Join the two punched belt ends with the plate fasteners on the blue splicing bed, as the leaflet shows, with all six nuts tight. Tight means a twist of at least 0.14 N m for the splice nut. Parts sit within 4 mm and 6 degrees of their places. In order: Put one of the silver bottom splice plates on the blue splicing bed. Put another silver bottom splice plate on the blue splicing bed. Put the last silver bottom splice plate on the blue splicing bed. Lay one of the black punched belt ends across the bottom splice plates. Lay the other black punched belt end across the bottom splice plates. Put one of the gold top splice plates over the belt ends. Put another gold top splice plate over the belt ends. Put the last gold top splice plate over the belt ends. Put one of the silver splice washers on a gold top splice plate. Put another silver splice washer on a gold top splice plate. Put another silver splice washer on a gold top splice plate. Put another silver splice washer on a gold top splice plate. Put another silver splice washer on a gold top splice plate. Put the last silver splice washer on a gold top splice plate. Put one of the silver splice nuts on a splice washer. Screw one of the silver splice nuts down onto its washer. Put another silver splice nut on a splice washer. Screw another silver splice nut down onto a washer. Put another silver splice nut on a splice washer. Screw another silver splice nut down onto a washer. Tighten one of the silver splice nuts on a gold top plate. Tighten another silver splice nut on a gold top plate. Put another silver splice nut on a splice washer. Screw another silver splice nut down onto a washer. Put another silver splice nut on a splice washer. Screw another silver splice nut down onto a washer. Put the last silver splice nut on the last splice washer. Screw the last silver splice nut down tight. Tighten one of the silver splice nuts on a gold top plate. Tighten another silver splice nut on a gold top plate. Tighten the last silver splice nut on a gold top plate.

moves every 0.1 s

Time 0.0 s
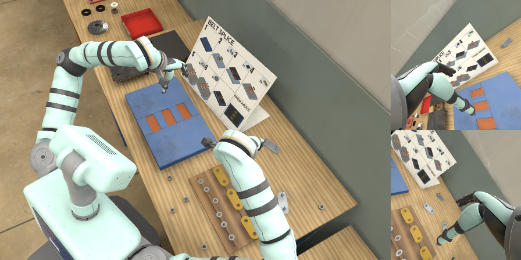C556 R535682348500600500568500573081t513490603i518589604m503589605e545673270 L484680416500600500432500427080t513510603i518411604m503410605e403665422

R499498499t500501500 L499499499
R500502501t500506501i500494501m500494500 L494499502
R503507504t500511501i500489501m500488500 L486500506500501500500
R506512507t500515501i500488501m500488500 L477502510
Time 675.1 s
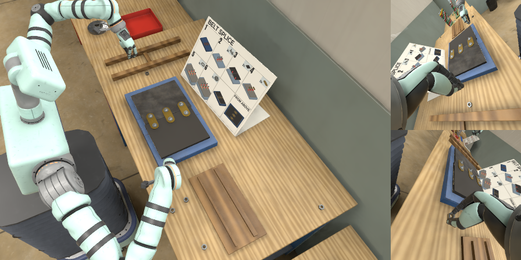C556 R477748366500600500502500600005t513528605i513553606m505537555e451725279 L431721490499600500422499563000t511460602i518463604m503459605e344689516

R498473501500504500500e507485501
R498472508500506500500
R498474518501507500500
R497483529501508500500
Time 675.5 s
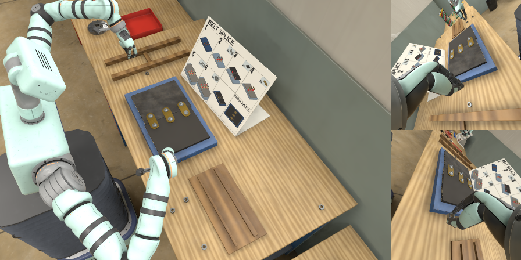C556 R476738370500600500510500600005t513528605i513553606m505537555e456717282 L431721490499600500422499563000t511460602i518463604m503459605e344689516

R497494538500508500500
R496498542500508500500e529507538
R496498543501508500500e528509542
R495498543501508499500e525507543
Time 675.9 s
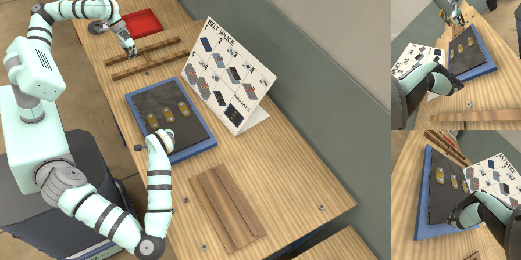C556 R475737391499600499524501597005t513528605i513553606m505537555e468717297 L431721490498600500422499563000t511460602i518463604m503459605e344689516

R495499543501508499500e522506545
R495498543501508499500e518504546
R494499543501508500500e515504547
R495499542501508500500t502508497i501493498m500501499e512502547
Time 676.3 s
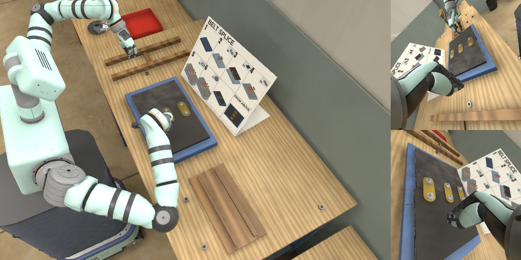C556 R473737407500600499534501594005t513528605i513553606m505537555e476718317 L431721490499600500422499563000t511460602i518463604m503459605e344689516

R495499542501508499500e509501547
R495499542501508499500e506500547
R495498541501508499500e503499546
R495499538501507500500
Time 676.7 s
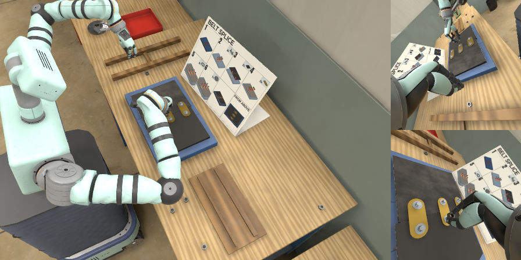C556 R472737426500600499546501589005t514528604i513553606m505538554e479717338 L431721491499600500422499563000t511460602i518463604m503459605e344689516

R496500533501506500500
R497504525501506499500
R498508517501505499500
R498509509501503500500
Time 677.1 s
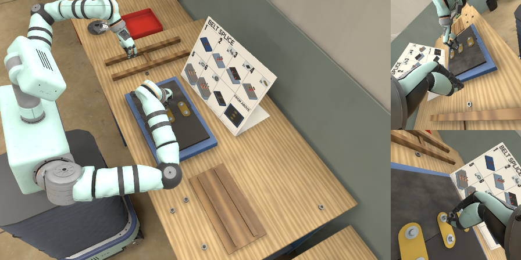C556 R471739438500600499554500584005t514528604i513553606m505538554e478716350 L431721491499600500422499563000t511460602i518463604m503459605e344689516

R498508503t499507498i501492498
R499504500
hold
hold
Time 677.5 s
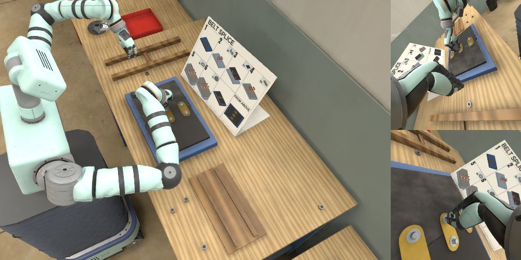C556 R470741439500600500554500584005t513528604i513553606m505538554e478718351 L431721491499600500422499563000t511460602i518463604m503459605e344689516

hold
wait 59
R499499498
R498499497
R498499497500501500500
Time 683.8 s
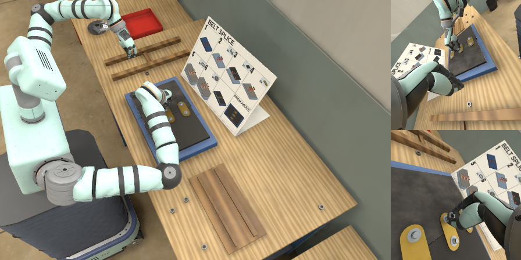C556 R470741439500600500554500584005t513528604i513553606m505538554e478718350 L431721491499600500422499563000t511460602i518463604m503459605e344689516

R498499497
hold
hold
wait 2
Rt501506499i502491498
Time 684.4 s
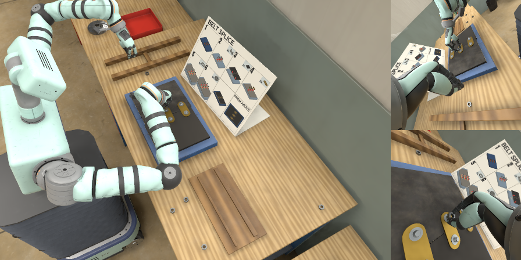C556 R470742439500600500555500583005t513528604i513553606m505538554e478718350 L431721491499600500422499563000t511460602i518463604m503459605e344689516

hold
hold
hold
hold
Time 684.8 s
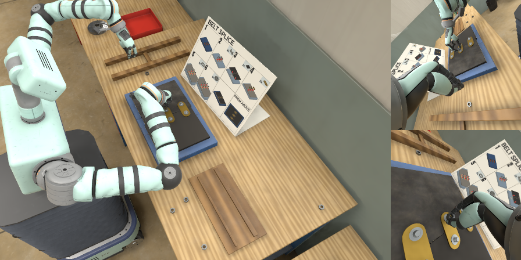C556 R470742439500600500555500583005t513527605i514552606m505538554e478718350 L431721491499600500422499563000t511460602i518463604m503459605e344689516

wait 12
Ri500493498
hold
hold
R499499498
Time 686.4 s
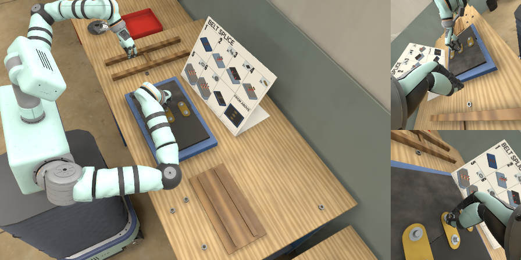C556 R470742439500600500555500583005t513527605i513552606m505538554e478718350 L431721491499600500422499563000t511460602i518463604m503459605e344689516

R499500498
R499500499
R499500499
R499500499
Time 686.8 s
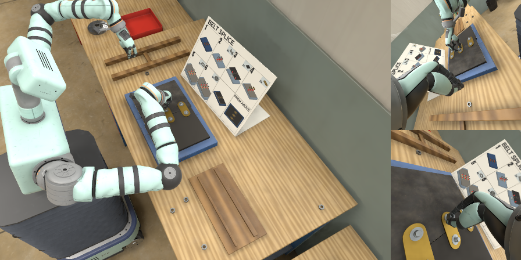C556 R470742439500600500555500583005t513527605i513552606m505538554e478719350 L431721491499600500422499563000t511460602i518463604m503459605e344689516

R499500499
Rt501508498
R499499498
hold
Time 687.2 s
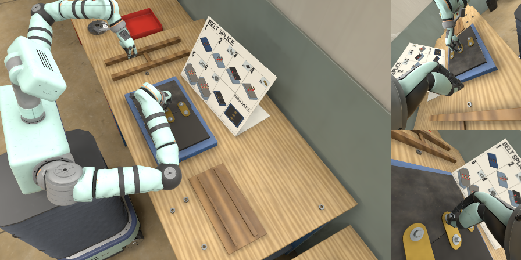C556 R470743439500600500555500583005t513528605i513553606m505538554e478719350 L431721491499600500422499563000t511460602i518463604m503459605e344689516

hold
hold
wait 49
R499499498
R500500498
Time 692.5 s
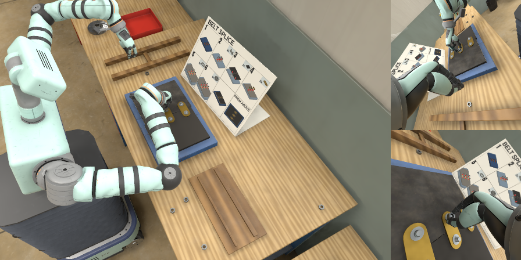C556 R470743439500600500555500583005t513528605i513553606m505538554e478719350 L431721491499600500422499563000t511460602i518463604m503459605e344689516

R499500499
R499500499
hold
hold
hold
hold
Rt500507498
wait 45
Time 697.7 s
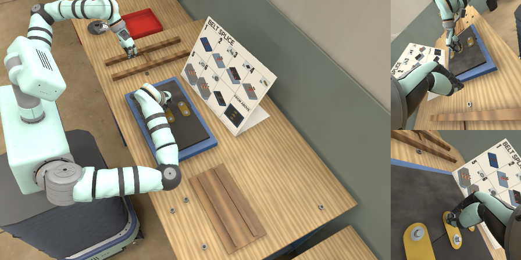C556 R470743439500600500555500583005t513528605i513553606m505538554e478719350 L431721491499600500422499563000t511460602i518463604m503459605e344689516

R500499499500507500500t500508498i502490497
R500499499500516500500t500510497i502488496
R499499499500522499500t501511496i502488496m500500499
R499499499500526499500
